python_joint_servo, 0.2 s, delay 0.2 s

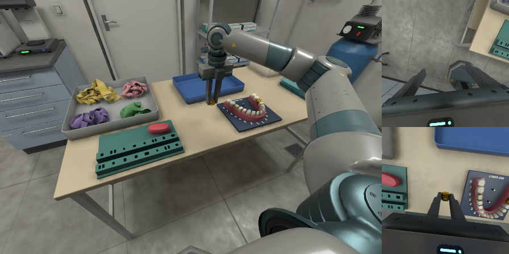R joints 89 58 -77 99 -88 102 48, 599 -391 120, 0 0 -100, -12 -99 0, 25. L joints 118 71 -86 116 113 -113 69, 440 422 264, 0 0 -100, 33 -94 0, 128. Torso joints 626. Base. Head -28 44. Camera 127 -38 515, 64 -33 -69, -46 -89 0
right.servo_j([1.559, 1.005, -1.338, 1.722, -1.543, 1.787, 0.841])
right.gripper.move(0.025)
left.servo_j([2.061, 1.246, -1.501, 2.027, 1.971, -1.971, 1.208])
left.gripper.move(0.128)
torso.move(0.626)
base.move(0.000, 0.000, 0.000)
head.move(-0.481, 0.764)

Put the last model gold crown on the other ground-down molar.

right.servo_j([1.546, 1.158, -1.338, 1.610, -1.577, 1.778, 0.397])
right.gripper.move(0.000)
left.servo_j([2.057, 1.248, -1.503, 2.031, 1.967, -1.966, 1.207])
torso.move(0.628)
head.move(-0.480, 0.763)
